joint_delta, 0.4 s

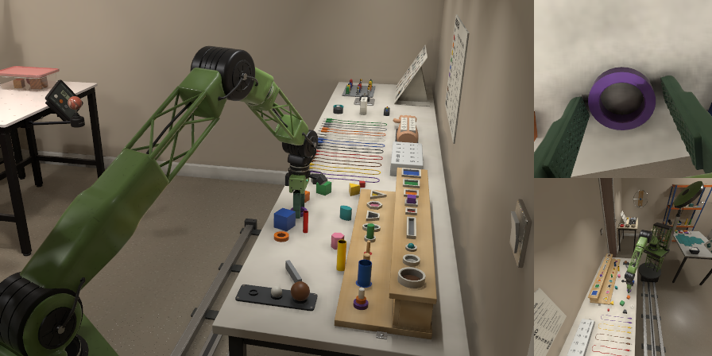R joints -16 55 79 0 47 68, 979 265 9, 0 0 -100, -79 -62 0, 68. Torso joints 550. Base. Camera -154 -983 826, 58 72 -38, 78 -63 0

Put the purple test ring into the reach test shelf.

R500500500500500500479 B500500500
